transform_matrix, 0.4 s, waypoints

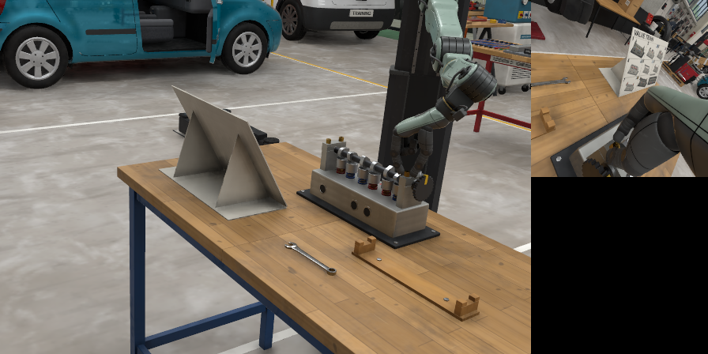R 796 -28 1047, 1 0 -100, -22 -98 0, 4, tips 20 39 149, 22 71 150, 8 54 76, -14 51 67. Base. Camera 2314 -58 1549, -92 -20 -35, -23 97 7
matrix: 0.976 -0.219 0.007 0.796 -0.219 -0.976 0.000 -0.028 0.007 -0.002 -1.000 1.047; gripper: 0.004; thumb: 0.020 0.039 0.149; index: 0.022 0.071 0.150; middle: 0.008 0.054 0.076; ring: -0.014 0.051 0.067
base: 0.000 0.000 0.000

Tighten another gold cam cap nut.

matrix: 0.976 -0.218 0.005 0.795 -0.218 -0.976 0.001 -0.029 0.004 -0.002 -1.000 1.047; gripper: 0.010; thumb: 0.020 0.036 0.148; index: 0.021 0.076 0.150; middle: 0.008 0.053 0.084; ring: -0.013 0.049 0.077
